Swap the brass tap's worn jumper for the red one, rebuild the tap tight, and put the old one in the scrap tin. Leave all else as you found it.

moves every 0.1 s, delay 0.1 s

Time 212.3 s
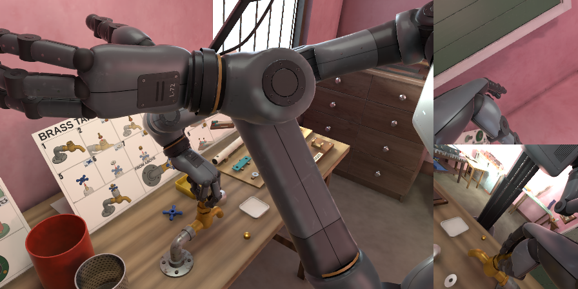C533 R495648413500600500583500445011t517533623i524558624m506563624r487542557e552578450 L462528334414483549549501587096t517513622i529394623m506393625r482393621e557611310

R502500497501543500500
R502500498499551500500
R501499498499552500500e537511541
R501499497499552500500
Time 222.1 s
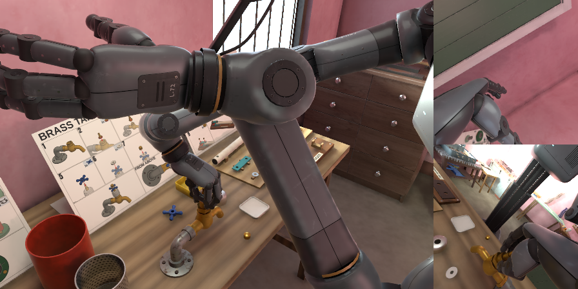C533 R494648412500600499593500462017t517528624i525562625m506562625r487540567e549577444 L462528334414483548549501587096t517513622i529394623m506393625r482393621e557612310

Rt500501500i500499500
R500500500501512500500t501510498i500496498m500495498r500500499
R501500501500534500500t501517495i499493497m500491496r500500497e514505530
R502500501499550500500t501517495
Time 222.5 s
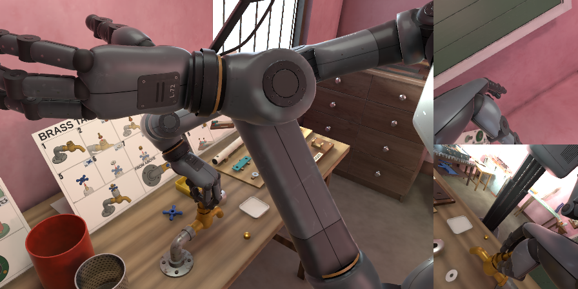C533 R494649412500600501587501450015t517530623i525561625m506561625r487540566e550577446 L462528333414483548549501587096t517513622i529394623m506393625r482393621e557612310

R502499500499555500500t502517495i499492498r500500497
R502499500499556500500t503518494i499491497m500490496r500500497e538511547
R502499499499555500500t504521493i499490496m500489495r500500497
R502499499499555500500m500488495r500500497
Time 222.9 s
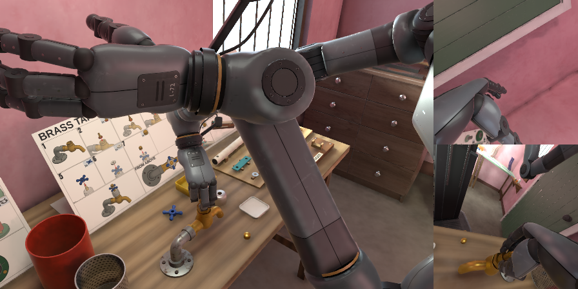C533 R495649412500600501523501403013t515532623i525561624m506561624r487540562e562581465 L462528334414483549549501587096t517513622i529394623m506393625r482393621e558611310

R502500499499553500500t505521492r500500497
R502500498499550500500e537514518
R502499498499549500500r500501498e535523508
R502499497499549501500
